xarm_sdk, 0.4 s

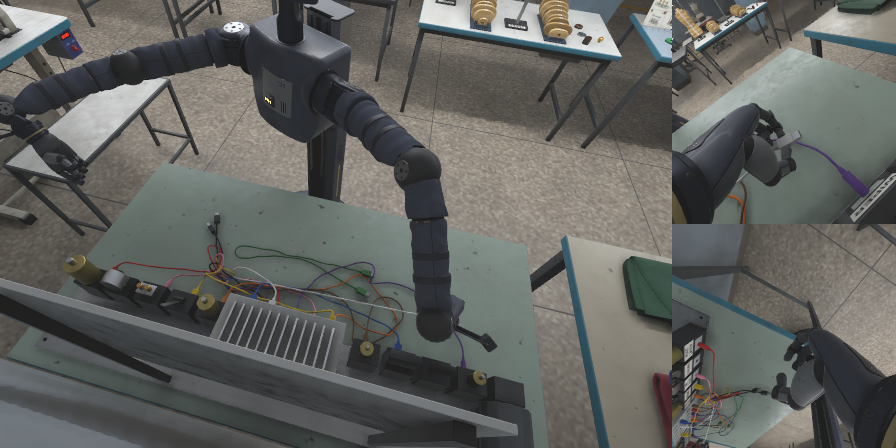R 657 -242 154, -24 91 -34, 9 -33 -94, 10, tips 18 29 107, 18 65 108, 6 43 74, -10 41 66, -22 40 59. L 267 768 49, -4 26 -97, 98 17 0, 5, tips 19 -32 107, 19 -60 108, 6 -45 63, -10 -43 56, -22 -42 51. Base. Camera 684 677 862, -46 -34 -82, -65 76 5
right.set_servo_cartesian([656.5, -242.3, 153.7, -109.8, -0.2, 14.6])
right.set_gripper_position(93)
right.move_thumb(17.7, 28.6, 106.7)
right.move_index(17.9, 65.0, 107.9)
right.move_middle(6.0, 43.2, 74.2)
right.move_ring(-10.1, 40.5, 65.8)
right.move_little(-21.7, 39.6, 59.4)
left.set_servo_cartesian([266.9, 768.1, 48.7, 179.8, -15.1, 100.1])
left.set_gripper_position(44)
left.move_thumb(19.4, -32.4, 106.6)
left.move_index(18.9, -59.7, 108.1)
left.move_middle(6.5, -45.2, 62.7)
left.move_ring(-10.1, -43.0, 55.8)
left.move_little(-21.8, -41.8, 51.2)
base.move(0.0, 0.0, 0.0)

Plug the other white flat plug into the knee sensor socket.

right.set_servo_cartesian([656.5, -242.0, 153.6, -109.9, -0.2, 14.6])
right.move_thumb(17.4, 28.3, 106.1)
right.move_index(17.9, 65.6, 107.9)
right.move_middle(5.9, 43.5, 73.9)
right.move_ring(-10.0, 40.5, 65.9)
right.move_little(-21.6, 39.6, 59.5)
left.set_servo_cartesian([271.8, 771.6, 45.5, 179.9, -15.1, 87.1])
left.set_gripper_position(0)
left.move_thumb(21.5, -50.7, 96.4)
left.move_index(22.0, -41.2, 95.3)
left.move_middle(6.5, -45.2, 62.6)
left.move_ring(-10.2, -43.3, 55.5)
left.move_little(-21.2, -40.9, 52.0)
